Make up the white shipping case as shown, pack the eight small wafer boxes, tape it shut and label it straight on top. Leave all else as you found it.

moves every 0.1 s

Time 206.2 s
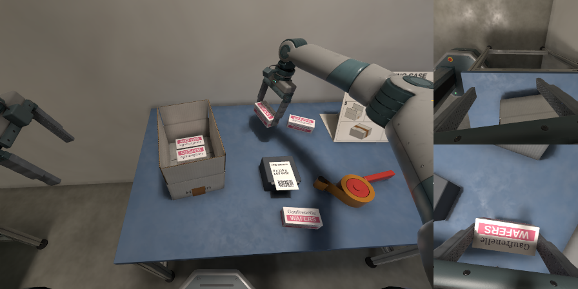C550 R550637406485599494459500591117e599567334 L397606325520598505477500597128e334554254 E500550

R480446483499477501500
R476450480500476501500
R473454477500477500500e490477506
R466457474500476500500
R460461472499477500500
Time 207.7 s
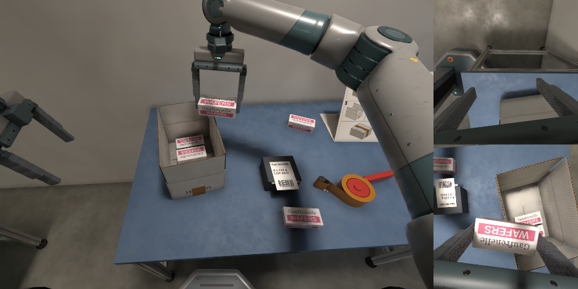C550 R498601369498599483401501513117e575547342 L398606325520598505477500597128e334554254 E500550

R449497462500477501500
R450502464500477501500
R455513467500478501500
R463526472500480500500
R477542481500487500500
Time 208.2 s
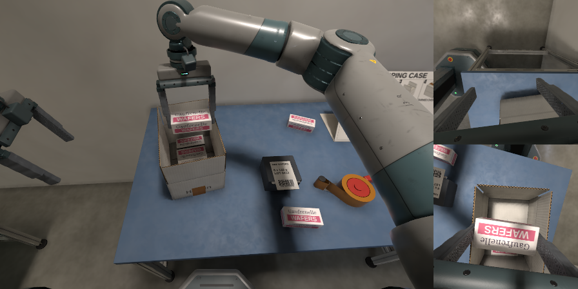C550 R479606356504599484402501481117e559549343 L398606325520598505477500597128e334554255 E500550

R489554490e487531500
R498561495 Le500498501
R501563497500499501500
R502564498
R502565499
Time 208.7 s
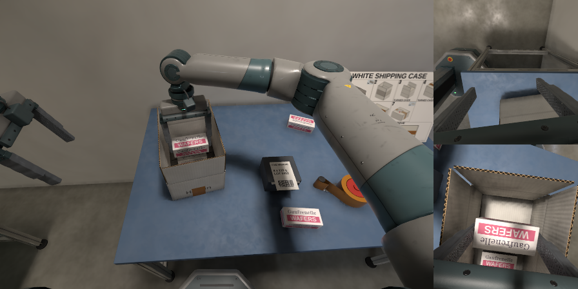C550 R477633354504598483403500477117e556563342 L398606325520598505477500597128e334554255 E500550

R501565500
R500561500
R500543499
R501522499
hold
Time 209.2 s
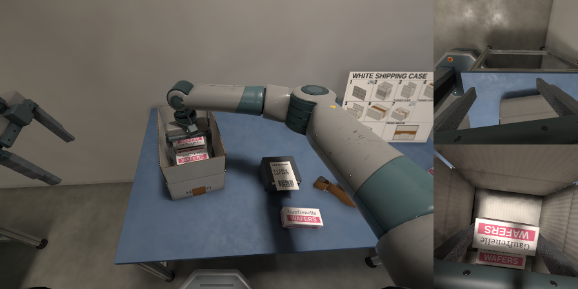C550 R477652355504599484403500477117e555577340 L398606325520598505477500597128e334554254 E500550

hold
hold
hold
R502513499
R502526499e495513497
R502533499
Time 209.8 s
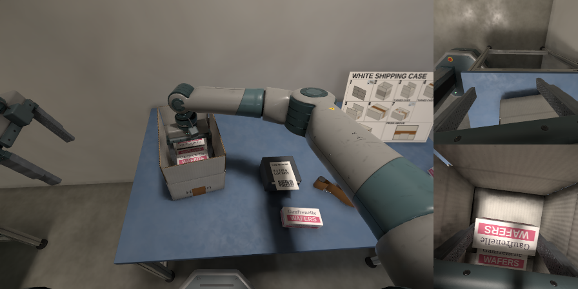C550 R477656355504599483403500477117e555579340 L398606325520598505477500597128e334554255 E500550

R501529500
R500520500
R500513500
hold
R501502499
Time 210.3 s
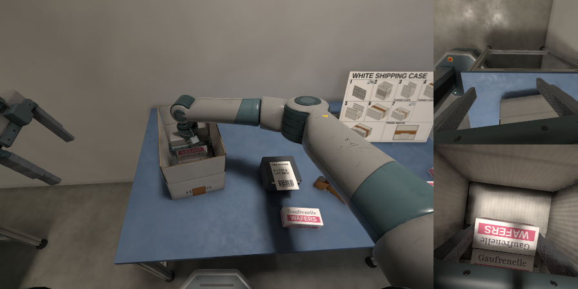C550 R477665355504599483403500477117e554583338 L398606325520598505477500597128e334554255 E500550

hold
hold
R501499499500500500515
hold
hold
hold
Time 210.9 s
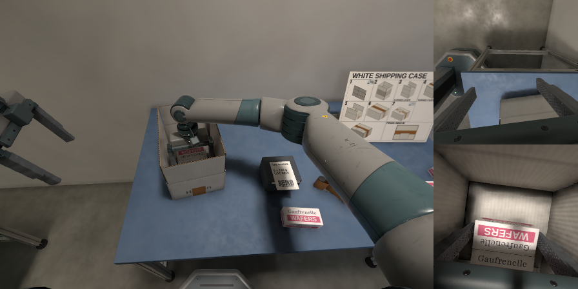C550 R477665355504599484403500477128e553583338 L398606325520598505477500597128e334554255 E500550

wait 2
R501477499
R501455500
R501437501e504464509
R501434500
R501433499
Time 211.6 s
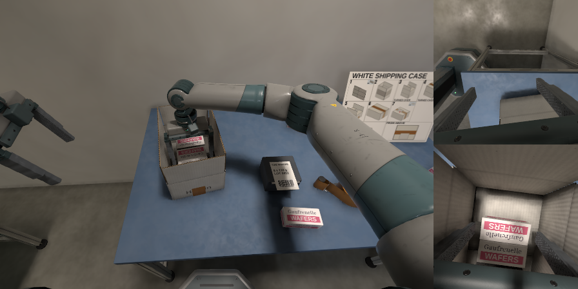C550 R477649356504599484403500478128e555574341 L398606325520598505477500597128e334554255 E500550

R501433498
R502433499
R502433500e498461504
R503434499499501500500
R507436496
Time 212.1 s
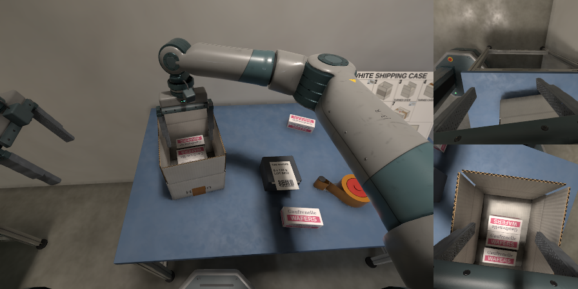C550 R477621356504599484403500478128e556558343 L398606325520598505477500597128e334554255 E500550

R521446488498502500500
R537457479497503499500e535471499
R550472472496504499500e548473497
R556484468495504499500
R558494466495504500500
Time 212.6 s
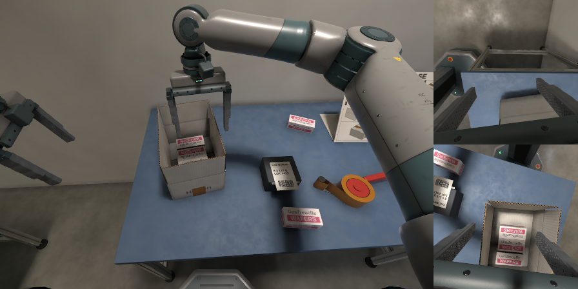C550 R491605348503598481402500482128e571547342 L398606325520598505477500597128e334554255 E500550

R560499465495504500500
R561502466495504499500e560505486
R562504466495505499500
R562507467495505499500
R561509467494505499500
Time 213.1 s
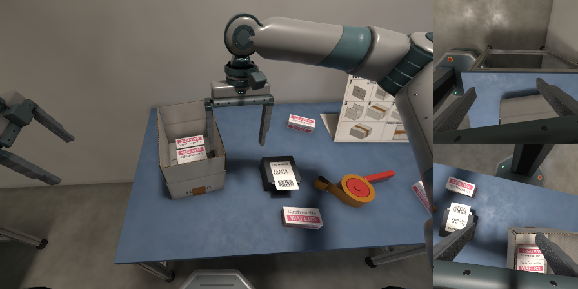C550 R513605336502597475401499488128e597548336 L398606325520598505477500597128e334554254 E500550

R559513467494504499500
R557516468495504500500
R556521469495504500500
R556525470496504499500
R555530470496504499500
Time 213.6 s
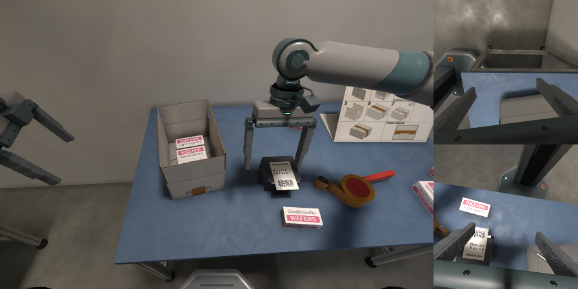C550 R539612322500595469400499494128e621554324 L398606325520598505477500597128e334554254 E500550

R554534471496504499500e547518460
R551537472495504499500
R548540473495504499500
R543545475495504499500
R538549478496505500500
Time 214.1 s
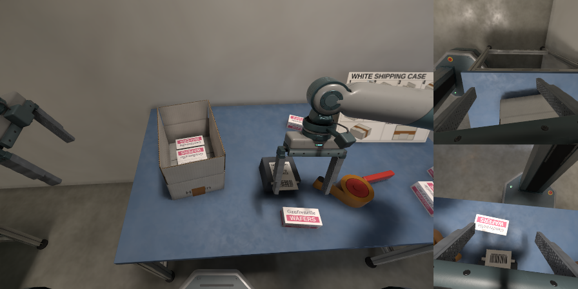C550 R559629311499593462400500500128e639563307 L397607325520598505477500597128e333554255 E500550

R530554481496505500500
R523554485497504499500
R514540490498503499500
hold
R502506497
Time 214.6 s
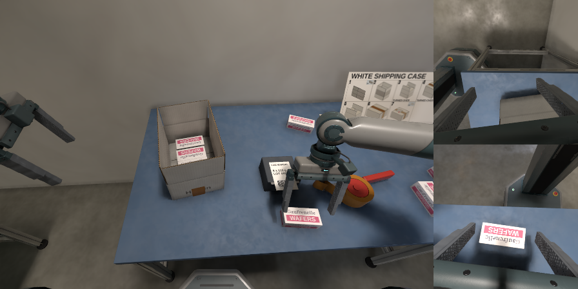C550 R568647306498591458400500506128e645572297 L397607325520598505477500597128e333554255 E500550

R501501499500500500500
hold
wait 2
R500499499
hold
R499499499
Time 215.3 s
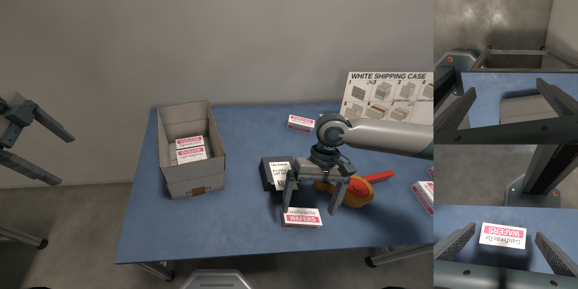C550 R568648306498591458400500506128e645572297 L397607325520598505477500597128e333554255 E500550

hold
hold
hold
R501517499
R502534499
R502545499e494519502
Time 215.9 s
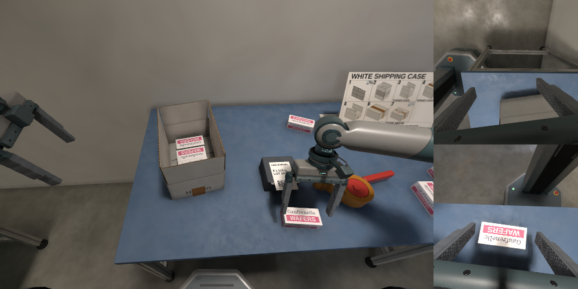C550 R568652306498591458400500506128e644574297 L397607325520598505477500597128e333554255 E500550

R501544501
R501535501
R501526500
R501515499
hold
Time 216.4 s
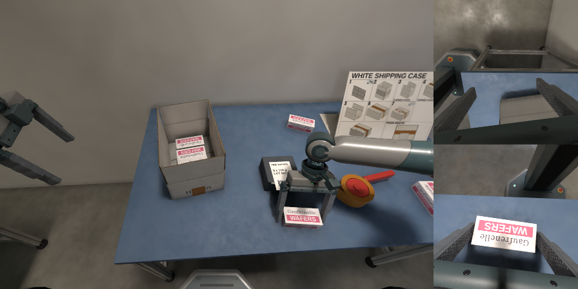C550 R568665306498590457400500506128e642580298 L397606325520598505477500597128e333554255 E500550

hold
R501500499501500500483
hold
hold
hold
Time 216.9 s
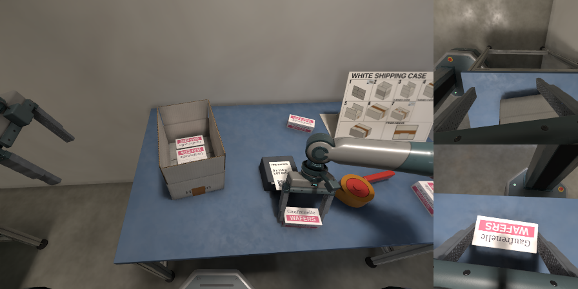C550 R568666306498591458400500506117e642580297 L397606325520598505477500597128e333554255 E500550

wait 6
R500478499
R499457499
R497440500500499500500
R494435500499497500500
R490435502499496500500e496471514
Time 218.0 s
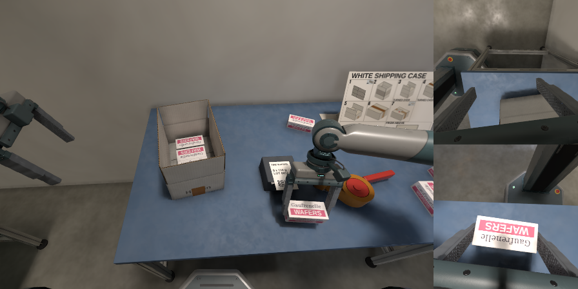C550 R568653306498591459400500506117e644573298 L397606325520598505477500597128e333554255 E500550

R486436504499496500500
R481439506499496500500
R476443508499496500500
R469447512500495500500
R462450515500495500500
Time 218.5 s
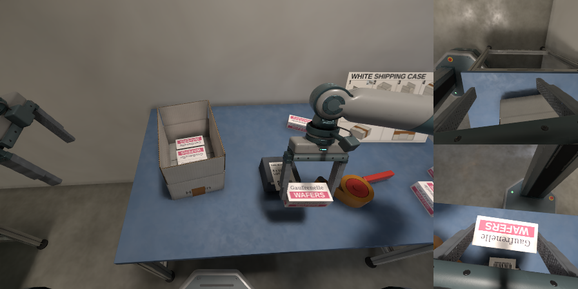C550 R559626309501591458400500499117e638563307 L397607325520598505477500597128e333554255 E500550

R456454517500496500500e460476542
R452459518499496500500
R449464519500496500500
R447468520500496501500
R445474520500496501500
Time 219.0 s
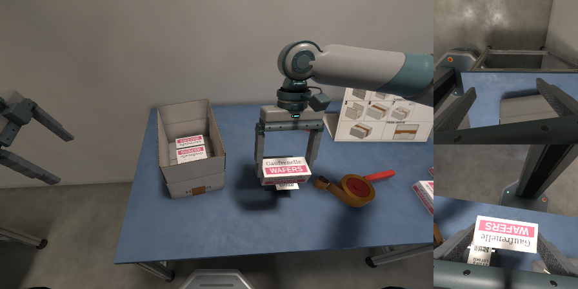C550 R540609317504591458400501493117e619553325 L397606325520598505477500597128e334554255 E500550

R444479520500496501500
R443483520500496500500
R442486522501496500500
R441489522501496500500
R441491522501496501500
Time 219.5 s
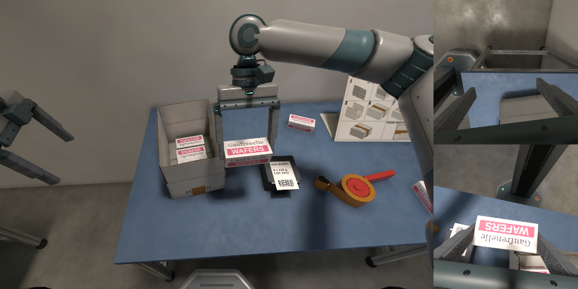C550 R515602327506591458401501487117e594549337 L398606325520598505477500597128e334554255 E500550

R441493522501496501500e436484516
R442495522501496501500e437478512
R443499523501496501500
R444505522501496501500
R450517520501496501500
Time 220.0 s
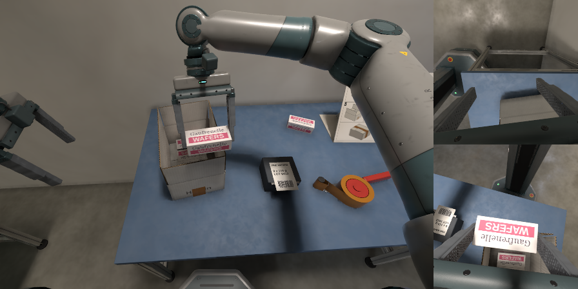C550 R491602336509590458402500481117e568544342 L398607325520598505477500597128e334554254 E500550

R460530517
R475546510501498501500e469527501
R489558503
R498564499
R502566499
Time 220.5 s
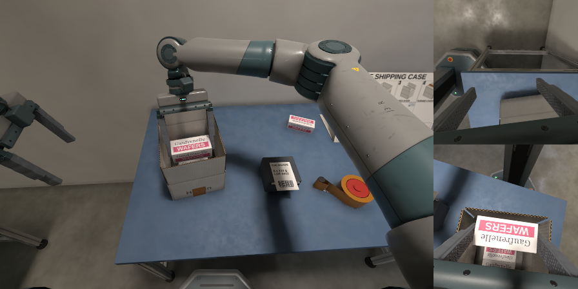C550 R480620340509591459403500478117e555555343 L398607325520598505477500597128e334554254 E500550

R501564500e493537498
R500564500
R499563500
R500560499
R501543499501500500500
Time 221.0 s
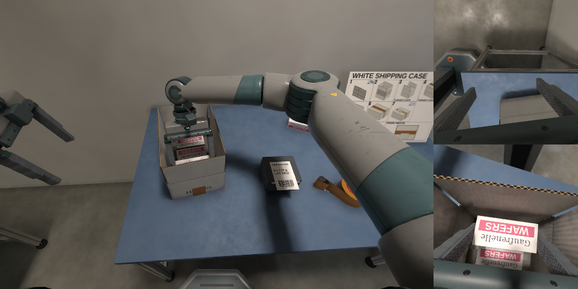C550 R480646341509590459403500478117e553570341 L398606325520598505477500597128e334554254 E500550

hold
hold
R501500499
hold
hold
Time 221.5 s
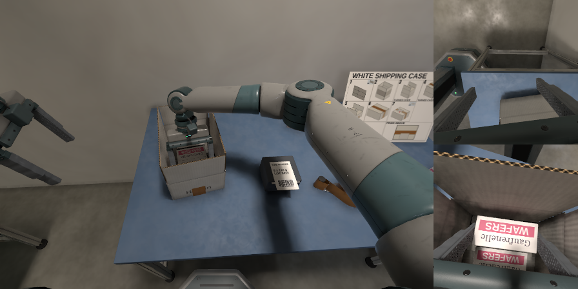C550 R480652341509591459403500478117e552574341 L398606325520598505477500597128e334554255 E500550

R501513498e495506498
R501527497
R502533497
R502529498
R501520498
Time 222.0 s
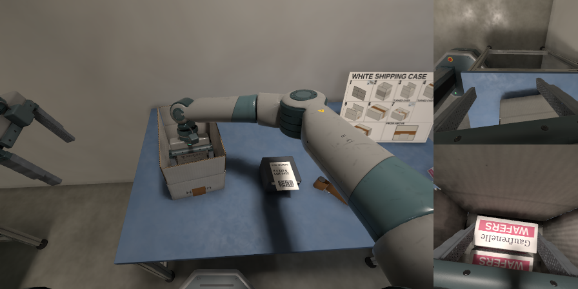C550 R480663340510591459403500478117e551579339 L398607325520598505477500597128e334554254 E500550

R501512499
R501506499
hold
hold
hold
R501501499500500500514
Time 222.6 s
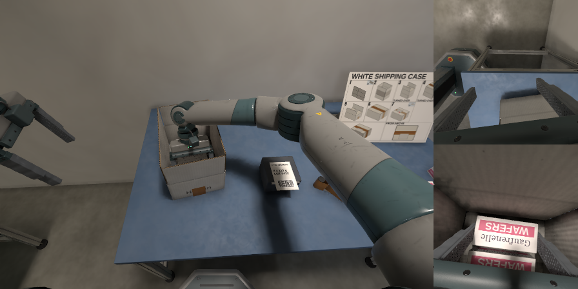C550 R480665340510591459403500478117e550581339 L398607325520598505477500597128e334554255 E500550

hold
hold
hold
hold
hold
R502498499
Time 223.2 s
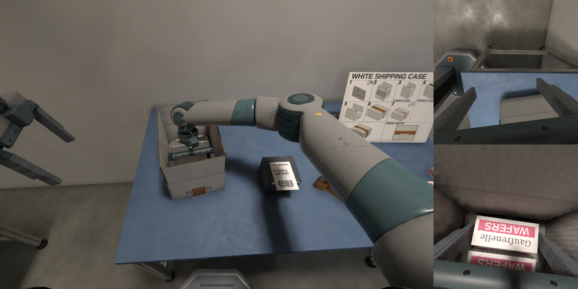C550 R480665340510591459403500478128e550581339 L398607325520598505477500597128e334554255 E500550

hold
hold
hold
R501477499
R501455499e505473507
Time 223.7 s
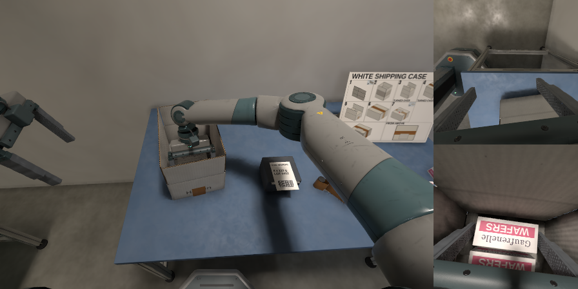C550 R480662340510591459403500478128e551581339 L398607325520598505477500597128e334554254 E500550

R501436500
R501432499
R501431500
R501432500
R501432500e501460504
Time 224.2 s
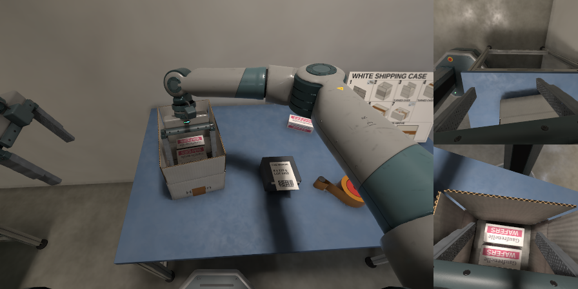C550 R480637341509591460402500478128e554565342 L398606325520598505477500597128e334554255 E500550

R502431498
R504431499501501500500
R509434503502502500500
R522446512504503500500
R537460523505504499500
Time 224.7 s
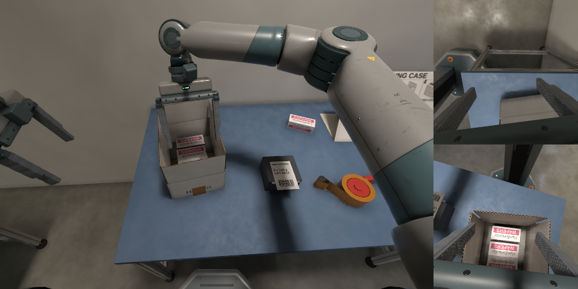C550 R484608343508592462402501480128e559547343 L398606325520598505477500597128e334554255 E500550

R548477531506506499500e539479497
R554488536507506499500
R557497537508507499500
R557502536509507499500
R558505535509507499500
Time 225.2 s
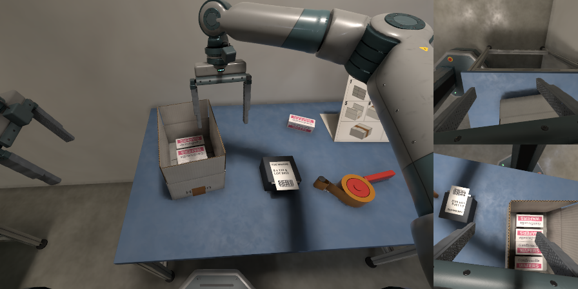C550 R503604356506595471401503489128e577542341 L398606325520598505477500597128e334554255 E500550

R557506536509506499500
R557507537509506500500
R557508537509506500500e538500489
R558508537509507499500
R559508537508507499500
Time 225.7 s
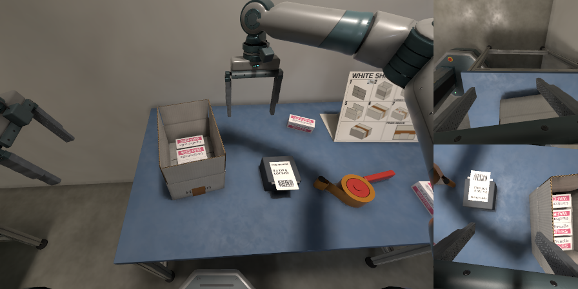C550 R529608374505598483400505500128e594542336 L398606325520598505477500597128e334554254 E500550

R558509537508506499500
R558510536508506499500
R557512536508506499500
R557513535509506499500e524505489
R557513536509506499500
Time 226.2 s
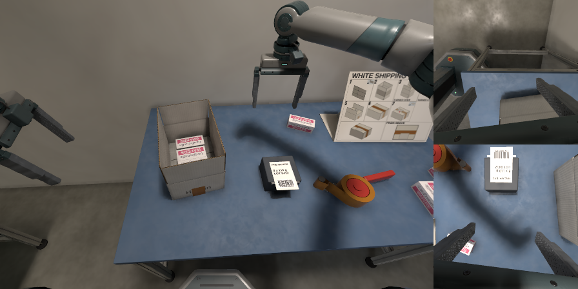C550 R552613389504600493401505509128e607545332 L398606325520598505477500597128e334554254 E500550

R557513536509506499500
R556514536508506499500
R556516536509506499500
R555519536509507499500e511511494
R555522535510507499500
